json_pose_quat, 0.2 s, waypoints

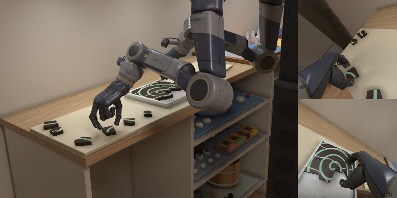R 401 -11 81, 1 0 -100, 97 -24 1, 55, tips 15 12 125, 24 82 126, 6 81 125, -10 40 66, -22 39 59. L 333 384 45, 0 1 -100, -39 -92 -1, 42, tips 15 -18 124, 24 -75 125, 7 -75 125, -10 -40 66, -22 -39 59. Base. Camera -543 1140 532, 64 -69 -34, -74 -67 -4
{"right": {"position": [0.401, -0.011, 0.081], "rotation": [0.004, 0.787, 0.617, 0.006], "gripper": 0.055, "thumb": [0.015, 0.012, 0.125], "index": [0.024, 0.082, 0.126], "middle": [0.006, 0.081, 0.125], "ring": [-0.010, 0.040, 0.066], "little": [-0.022, 0.039, 0.059]}, "left": {"position": [0.333, 0.384, 0.045], "rotation": [0.007, -0.980, 0.200, 0.000], "gripper": 0.042, "thumb": [0.015, -0.018, 0.124], "index": [0.024, -0.075, 0.125], "middle": [0.007, -0.075, 0.125], "ring": [-0.010, -0.040, 0.066], "little": [-0.022, -0.039, 0.059]}, "base": [0.000, 0.000, 0.000]}

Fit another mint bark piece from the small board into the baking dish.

{"right": {"position": [0.408, -0.041, 0.084], "rotation": [0.006, 0.828, 0.560, 0.003], "thumb": [0.015, 0.011, 0.125], "index": [0.024, 0.083, 0.126], "middle": [0.006, 0.082, 0.125], "ring": [-0.010, 0.040, 0.065]}, "left": {"middle": [0.006, -0.075, 0.125], "little": [-0.021, -0.039, 0.059]}}
